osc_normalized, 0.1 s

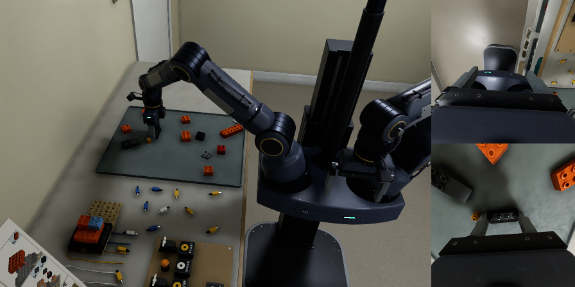R -156 -652 20, 0 0 -100, -100 3 0, 63. L 308 -21 264, 0 0 -100, 0 -100 0, 110. Base. Camera 945 -304 906, -77 -7 -64, -12 99 4

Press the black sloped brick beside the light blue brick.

[0.000, 0.000, 0.019, 0.000, 0.000, 0.000, 0.04, 0.000, 0.000, 0.000, 0.000, 0.000, 0.000, -1.00, 0.000, 0.000, 0.000]
